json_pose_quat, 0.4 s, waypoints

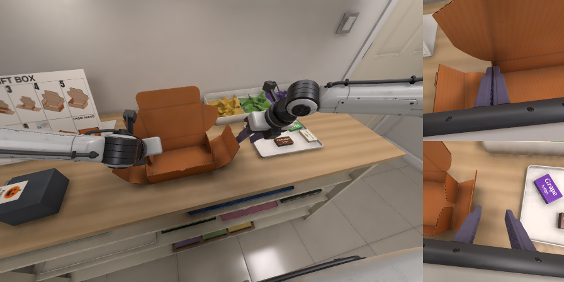R 515 -226 929, 45 19 -87, 4 -98 -19, 50. L 570 126 906, 69 2 -72, 4 -100 0, 2. Base. Camera 148 -17 1327, 69 -15 -71, -22 -98 0
{"right": {"position": [0.515, -0.226, 0.929], "rotation": [0.096, -0.968, 0.003, -0.231], "gripper": 0.050}, "left": {"position": [0.570, 0.126, 0.906], "rotation": [0.006, -0.927, -0.018, -0.374], "gripper": 0.002}, "base": [0.000, 0.000, 0.000]}

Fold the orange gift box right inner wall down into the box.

{"right": {"position": [0.512, -0.171, 0.928], "rotation": [0.192, -0.941, 0.039, -0.275]}, "left": {"position": [0.569, 0.125, 0.897], "rotation": [0.006, -0.931, -0.017, -0.364], "gripper": 0.000}, "base": [0.000, 0.000, -0.001]}
